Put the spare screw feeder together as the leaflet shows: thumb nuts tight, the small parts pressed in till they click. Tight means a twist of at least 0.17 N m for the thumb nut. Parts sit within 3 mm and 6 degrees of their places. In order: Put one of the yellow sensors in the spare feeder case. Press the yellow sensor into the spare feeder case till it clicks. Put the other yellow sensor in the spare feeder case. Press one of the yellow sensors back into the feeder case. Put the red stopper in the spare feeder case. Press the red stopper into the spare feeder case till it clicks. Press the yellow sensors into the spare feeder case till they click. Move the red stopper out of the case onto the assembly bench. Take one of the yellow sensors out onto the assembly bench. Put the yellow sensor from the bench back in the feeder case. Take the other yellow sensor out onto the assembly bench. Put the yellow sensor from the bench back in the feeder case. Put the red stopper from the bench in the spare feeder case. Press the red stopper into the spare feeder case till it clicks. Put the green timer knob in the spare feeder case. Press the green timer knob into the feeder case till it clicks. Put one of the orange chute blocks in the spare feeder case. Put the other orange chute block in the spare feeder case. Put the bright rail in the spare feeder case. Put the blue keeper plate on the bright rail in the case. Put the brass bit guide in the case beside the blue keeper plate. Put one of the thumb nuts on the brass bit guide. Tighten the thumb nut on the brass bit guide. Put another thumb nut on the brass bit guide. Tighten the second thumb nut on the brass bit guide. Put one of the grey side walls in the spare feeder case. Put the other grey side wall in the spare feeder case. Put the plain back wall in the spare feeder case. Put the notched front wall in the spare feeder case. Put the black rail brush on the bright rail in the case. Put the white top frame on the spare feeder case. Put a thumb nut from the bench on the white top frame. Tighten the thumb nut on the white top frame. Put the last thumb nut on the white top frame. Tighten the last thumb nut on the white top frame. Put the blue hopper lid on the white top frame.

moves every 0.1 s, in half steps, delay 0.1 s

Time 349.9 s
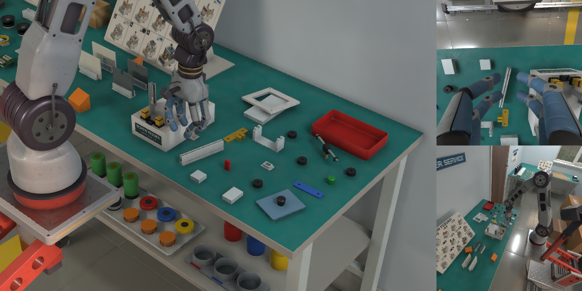C536 R491746605493600494424499566026t518479647i518521647m482521647r482479647e452606580

R580534467495500503500
R576538471496500502500
R558548477
R537552482
R518544489
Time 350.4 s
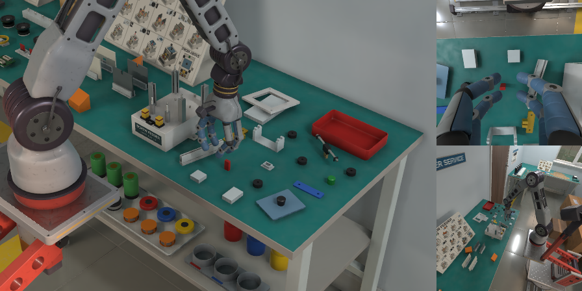C536 R508756597490599490425499566026t518479647i518521647m482521647r482479647e468616581

R508530497
R503516500
hold
hold
hold
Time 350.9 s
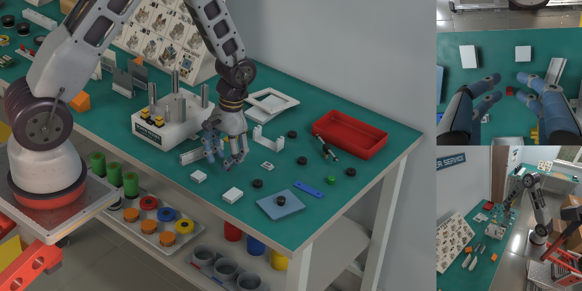C536 R510761596491599490425500566026t518479647i518521647m482521647r482479647e472618582

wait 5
R500506500t500501500i500499500m500499500r500501500
R500510500t500502500i500498500m500498500r500502500
R500512500t500503499i500495499m500495499r500505499
R500508500t500509497i500486495m500486495r500514495
R500506500t500502499i500496499m500497499r500503499
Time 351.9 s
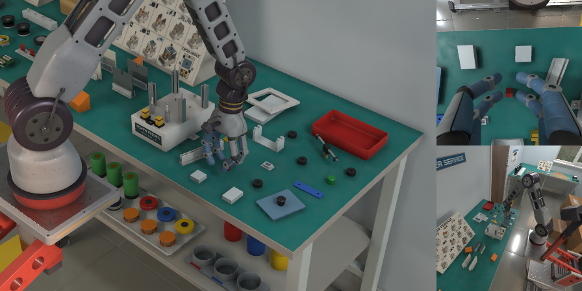C536 R510763596491599490425500566020t518482646i518518646m482517646r482482646e473619583

Rt500499501i500503501m500503501r500497501
Rt500496502m500506502r500495502
hold
Rm500501501
hold
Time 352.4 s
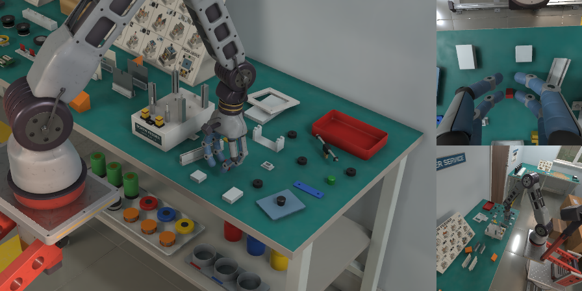C536 R510764596491599490425500566020t518482647i518518646m482518647r482482647e473619583

Rm500499500
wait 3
Rt500501500i500499500m500499500r500501500
Rt500504499i500494498m500493498r500506498
Rt500501500i500499500m500499500r500501500
Rt500503500i500497500m500497500r500503500
Rt500504501i500497501m500497501r500503501
Rm500496500r500504500
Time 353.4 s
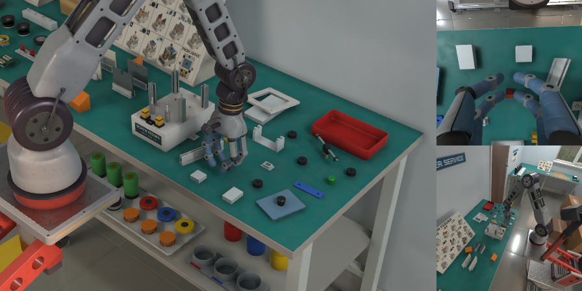C536 R510764596491599490425500566012t518486647i518514646m482514647r482485647e473619583

Rt500504500i500496500m500496500r500505500
Rt500502498i500497498m500495498r500504498
Rt500505497i500493497m500490496r500509496
Rt500506497i500491496m500488495r500512495
Ri500493497r500511495
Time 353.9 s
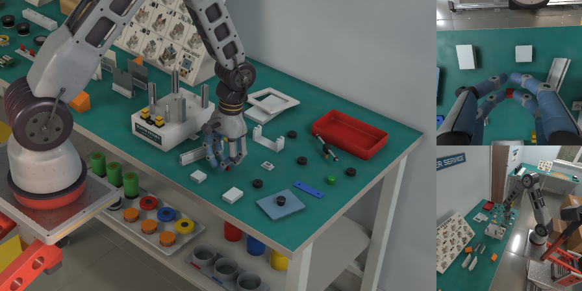C536 R510764596491599490425500566000t518493644i518507644m482512647r482487646e473619583

Rt500502499i500496498m500489495
Rt500502499
hold
Rr500511496
hold
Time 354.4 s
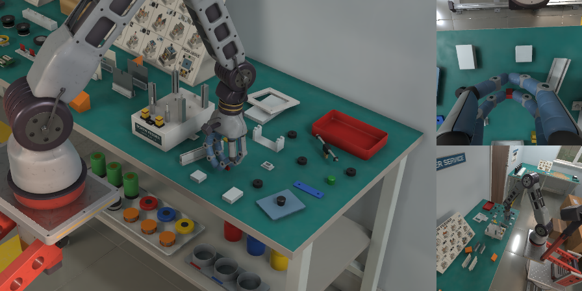C536 R510764596491599490425500566000t518493644i518506644m482512646r482487646e473619583

hold
hold
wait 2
R500490500
R499478499
R493462502
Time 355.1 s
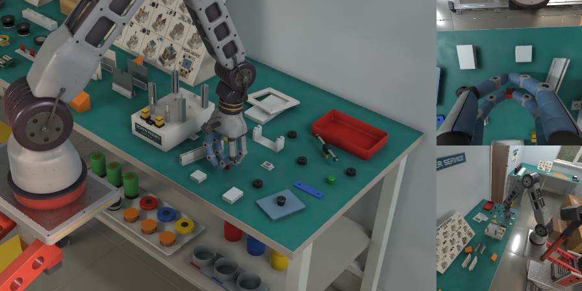C536 R510762596491599490425500566000t518493644i518506644m482512646r482487646e472618582

R483450507
R461446516503498497500
R440448522507498495500
R428450527508498494500
R427450528508500494500
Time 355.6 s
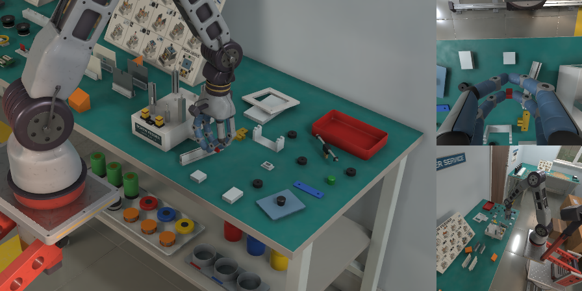C536 R499749600494600493424500565000t518493644i518506644m482512646r482487646e457608580

R421456532508500494500
R418464532508500494500
R416476538507500495500
R416486540505500497500
R416492543507500498500
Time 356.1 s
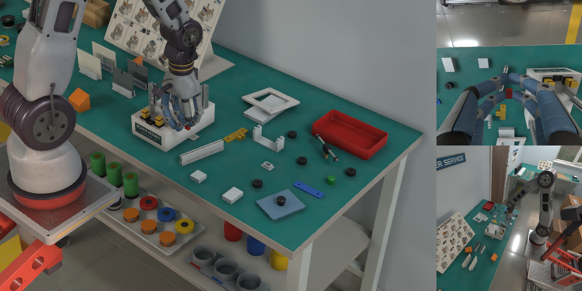C536 R479741610500600499424501565000t518493644i518506644m482512646r482487646e438600577

R416494543507500498500
R419498546507500498500
R426506547504500498500
R442518545
R458532538
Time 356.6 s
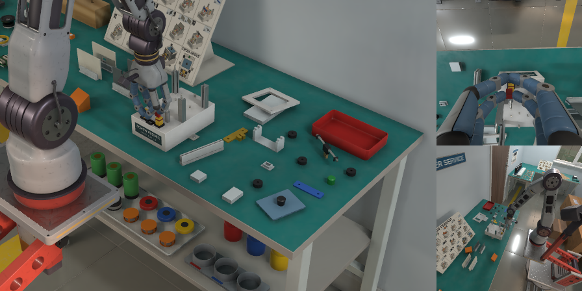C536 R461742621502600503424500565000t518493644i518506644m482512646r482487646e429599579

R479534524
R492528509
R500514500
hold
hold
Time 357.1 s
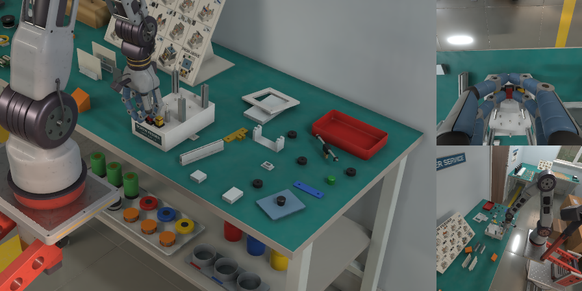C536 R458747624502600503424499565000t518493644i518506644m482512646r482487646e432601586

R500500500
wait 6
R500504500
R499506499
hold
hold
hold
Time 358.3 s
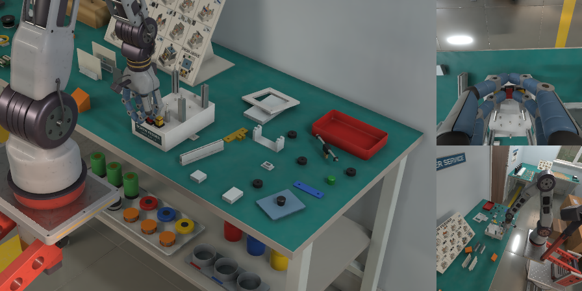C536 R458748624502600503424499565000t518493644i518506644m482512646r482487646e432602586

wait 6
R500502500
R500504500
R501504499
hold
hold
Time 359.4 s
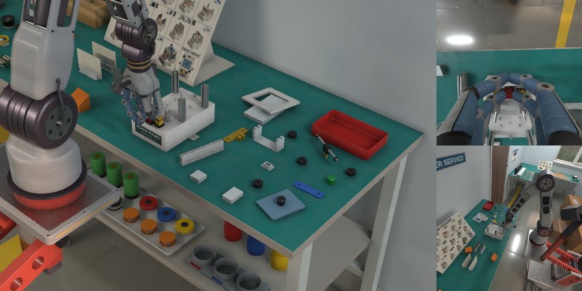C536 R458749624502600503424499565000t518493644i518506644m482512646r482487646e433602587

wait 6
Rt500501499i500498499m500490496r500510496
Rt500498501i500502501m500495498r500506498
Rt500493502i500507502m500501500r500500499
Rt500492502i500509503m500503500r500498500
Rm500503500r500497500
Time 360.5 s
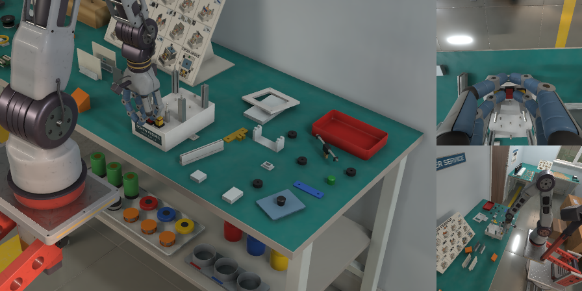C536 R458749624502600503424499565008t518487646i518511645m482514646r482486646e433602587

hold
hold
Ri500501500r500500501
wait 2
R500498500
R501492501
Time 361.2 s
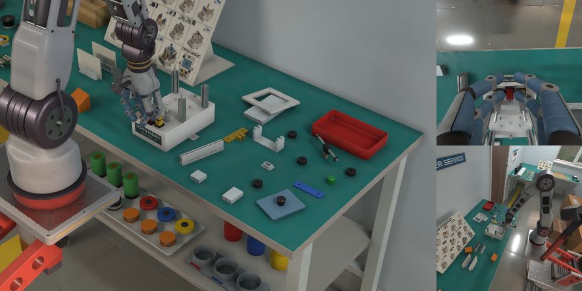C536 R458749624502600503424499565015t518484646i518515647m482516646r482484647e433602586

R500486503499502501500
R502484504496502502500
R503484505495500503500
R504486504
R504490504
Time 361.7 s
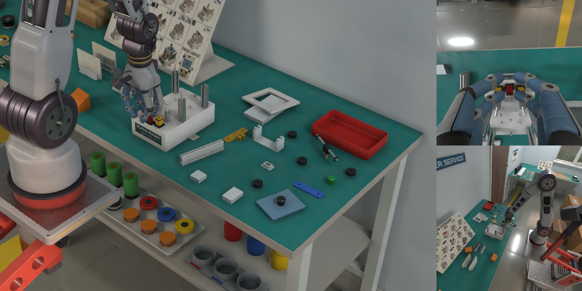C536 R458745625500600501424500565015t518484646i518515647m482516646r482484647e431601585

R501496501499500501500
hold
hold
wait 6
R499500501t500503500i500497500m500498500r500504499
Rt500505500i500495500m500496500r500506499
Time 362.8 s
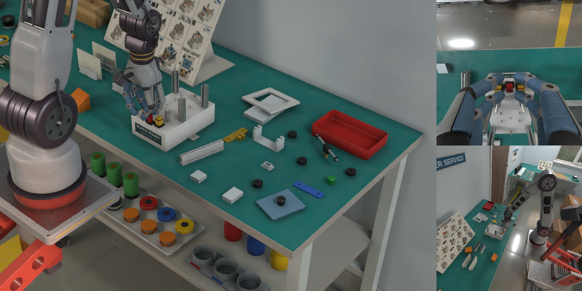C536 R459745625500600500424500565015t518484646i518515647m482516646r482484647e431601585

Ri500495500m500496500
Rt500505500i500495500m500496500r500505500
Rt500505500i500495500m500496500r500504500
Rt500505500i500495500m500496500r500504500
Rt500505500i500495500m500495500r500505500
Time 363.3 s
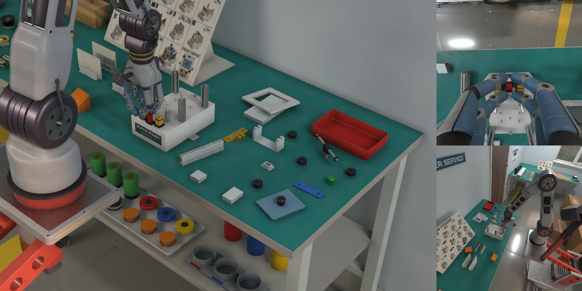C536 R459745625500600500424500565000t518492646i518508647m482510646r482492646e431601585

Rt500503500m500495500
Rm500495500
Rt500509496i500487494m500489495r500511495
Rt500519490i500472484m500475485r500526485
Rt500527483i500462473m500465475r500536474
Rt500530479i500457466m500460469r500541468
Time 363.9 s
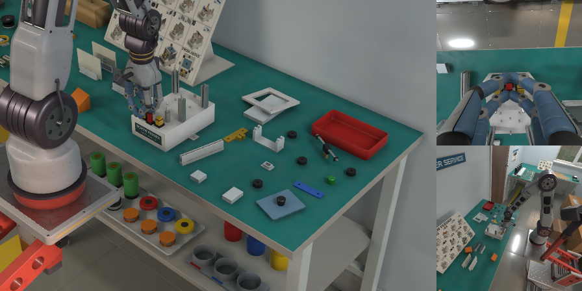C536 R459745625500600500424500565000t518497646i518506647m482505646r482496646e431601585

Rt500530479r500540468
Rt500531478i500456464m500460467r500541466
R500502500
R500504500
R500506500m500460468
R500508500
R500510500
R500510500
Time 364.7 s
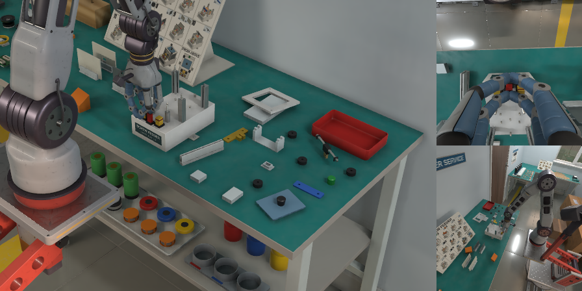C536 R459746625500600500424500565000t518497646i518506647m482505645r482496646e432602586

R500510500
R500510500r500541467
R500510500
hold
hold
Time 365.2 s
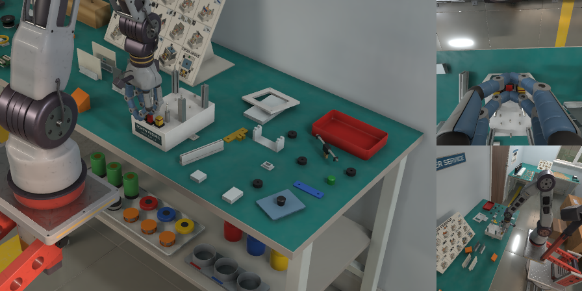C536 R459747625500600501424500565000t518497646i518506647m482505645r482496645e432602586

R500506500
R499500501
R499496501
R500490500
R500488500
R500490500
R500494500
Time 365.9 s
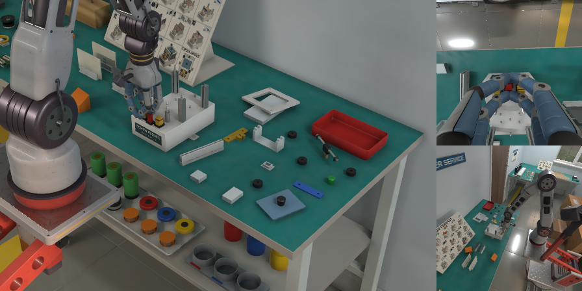C536 R458745625500600500424500565000t518497646i518506647m482505645r482496646e431601585

hold
hold
hold
R500496500t500527481i500460468m500463472r500537471
R500494500t500516491i500473484m500476486r500524486
R500492500t500499499i500496497m500497498r500502498
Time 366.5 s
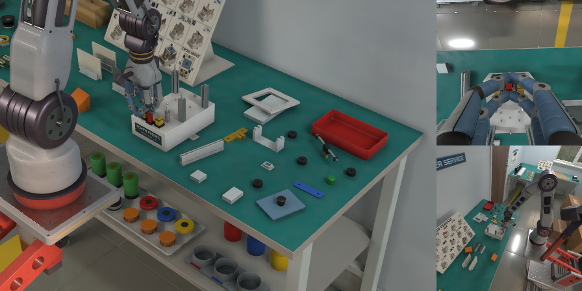C536 R458744625500600500424500565000t518496646i518506647m482505646r482496646e431601584

R500494500t500490501i500508500m500509501r500490501
Rt500487501i500512500m500512501r500487501
Rt500488500i500512500m500512501r500488501
Rt500493500i500508500
hold
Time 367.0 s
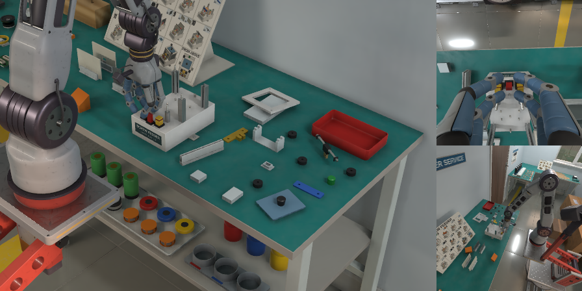C536 R458743625500600500424500565020t518481647i518517646m482518647r482483647e430600583

hold
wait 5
R507494495
R515490489i500501500r500499500
R533484478500504500500
R551484473500506500500t500499500i500502500m500501500r500498500
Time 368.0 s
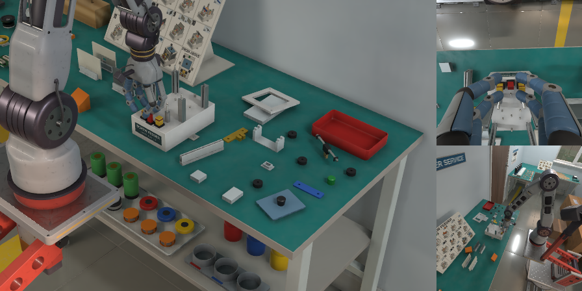C536 R460742624499600500424500565022t518481647i518519646m482519647r482481647e430600581

R572486467499510501500
R586492467495514503500t500499500m500501500
R594496466495516503500t500498500i500501500m500502500r500498500
R594500469495516503500r500499500
R594502469496516504500t500498500i500502500m500503500r500498500
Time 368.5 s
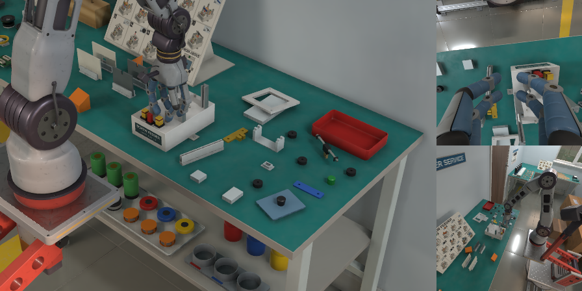C536 R480739615497600498432499573026t518479647i518521647m482521647r482479647e440601579

R592504469496516504500m500501500
R591504466495516503500t500498500i500503500m500502500r500498500
R592508469495516503500i500502500
R593512470497520503500
R593514473499524501500
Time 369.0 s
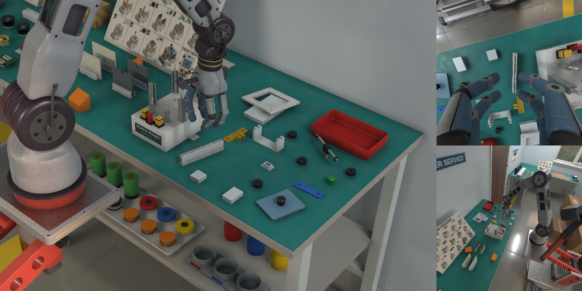C536 R502740607492600495443499582031t518476647i518524647m482523647r482477647e455607579

R596514473499526501500
R597514471497526503500
R597514471497526503500
R595516474499524501500
R593516476499524501500
